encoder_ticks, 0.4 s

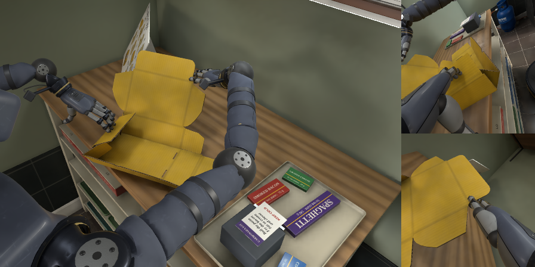R joints 86 21 -68 46 101 -59 -36, 748 -97 1041, 14 19 -97, 58 78 24, 30, tips 56 104 74, 27 144 97, 5 153 102, -18 144 98, -40 123 85. L joints 86 64 -85 102 119 -62 -51, 490 217 969, 1 -7 -100, -14 99 -8, 96, tips 16 37 106, 21 -130 107, 4 -131 108, -12 -131 104, -31 -125 83. Torso joints 659. Base. Camera -72 -450 1653, 69 31 -66, 44 -90 3
3029,2285,1271,2571,3194,1380,1641,30,56,104,74,27,144,97,5,153,102,-18,144,98,-40,123,85,3022,2776,1079,3212,3404,1337,1469,96,16,37,106,21,-130,107,4,-131,108,-12,-131,104,-31,-125,83,659,0,0,2048

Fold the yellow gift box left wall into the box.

3035,2254,1295,2507,3225,1335,1555,30,56,104,74,27,145,96,5,153,102,-18,144,98,-40,122,85,3022,2771,1075,3211,3396,1338,1476,96,15,37,106,21,-130,107,3,-129,110,-12,-130,105,-31,-125,83,659,0,0,2048
